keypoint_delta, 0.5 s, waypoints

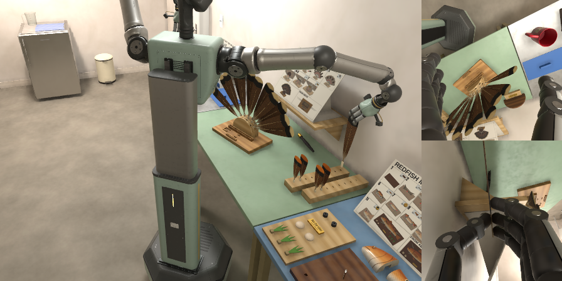R 695 768 1392, -24 81 54, -93 -2 -38, 0, tips 0 -9 145, 23 7 146, 0 7 147, -23 6 146. L -160 557 1944, 0 100 -1, 15 0 99, 126, tips 0 76 145, 23 -74 147, 0 -74 147, -23 -74 147. Base. Camera 1120, 1 54 84, 100 -1 0

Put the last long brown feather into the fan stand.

R377491473486500494486498493t500510496i500495498m500493497r500495498 L500500499 B500500500
